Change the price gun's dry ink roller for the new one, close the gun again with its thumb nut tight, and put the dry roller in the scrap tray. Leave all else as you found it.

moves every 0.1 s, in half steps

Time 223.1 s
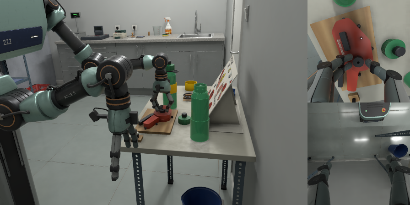C521 R476595395501600500521500598126t500425646i512574647m488574647e402561410 L506616537501600500586499449029t500524645i512477646m488477647e427561545

L496498500500532500500
L497498501500558500500
L497498501500584500500
L498498499500600500500
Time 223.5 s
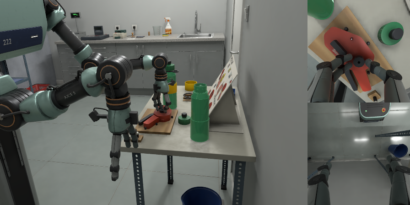C521 R476595395501600500521500598126t500425646i512574647m488574647e402561410 L506616537501600500550500414030t500524645i512477646m488477647e426561545

L498498499500602500500
L498498499500604500500
L498498499500600500500
L498498499499602502500
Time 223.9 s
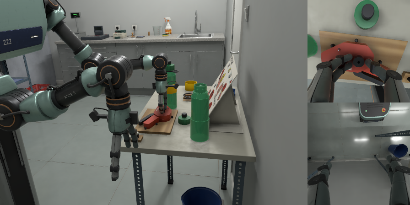C521 R476595395501600500521500598126t500425646i512574647m488574647e402561410 L507617536500600500475500403030t500524645i512477646m488477647e427561545

L497496501499604502500
L497496501500604500500
L497498501500604500500
L498498499500604500500
